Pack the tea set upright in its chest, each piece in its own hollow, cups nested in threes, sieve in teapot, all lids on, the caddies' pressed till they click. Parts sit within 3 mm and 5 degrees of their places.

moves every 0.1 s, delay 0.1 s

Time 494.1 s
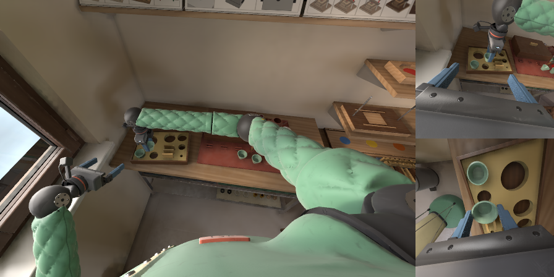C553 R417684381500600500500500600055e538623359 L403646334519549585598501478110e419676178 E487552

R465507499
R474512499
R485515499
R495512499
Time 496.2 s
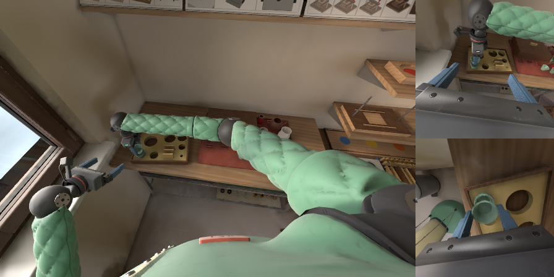C553 R404691381500600500500500600055e526625355 L404646334519549585598501478110e419676178 E487552

R501501499
R501504499
R501507499e493500498
R500508500
R501509500
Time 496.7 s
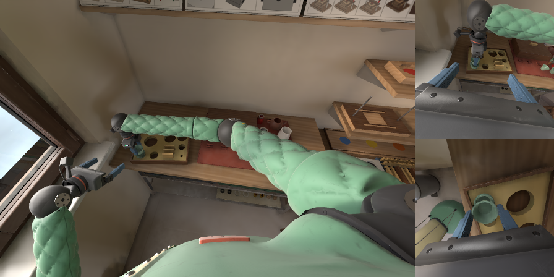C553 R404694381500600500500500600055e526625354 L404646334519549585598501478110e419676178 E487552

R501509500
R501507500
R501505499
R501503499
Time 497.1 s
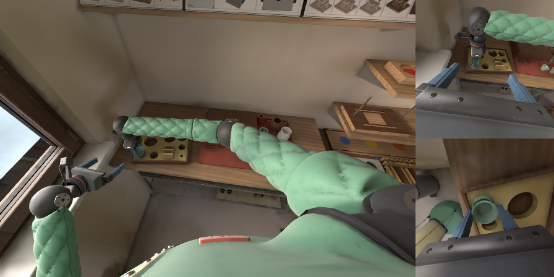C553 R403698382500600500500500600055e525626353 L404646334519549585598501478110e419676178 E487552

hold
hold
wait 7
R501499498
R501500497
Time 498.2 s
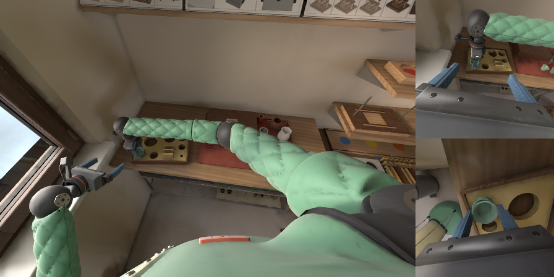C553 R403699381500600500500500600055e525627353 L404646334519549585598501478110e419676178 E487552

R501500497
R502500498
R502500499
R501500499
